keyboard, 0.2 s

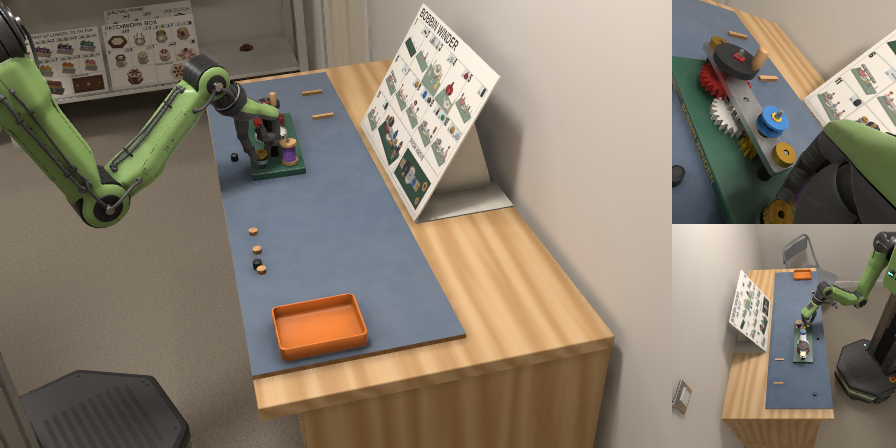R -199 717 1362, 2 100 -2, 72 0 70, 9, tips 14 30 124, 17 63 125, 7 45 69, -10 41 62. Base. Camera 780, -4 55 83, 100 6 0

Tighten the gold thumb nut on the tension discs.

> z3 thumb -2 -13 3 index -1 13 3
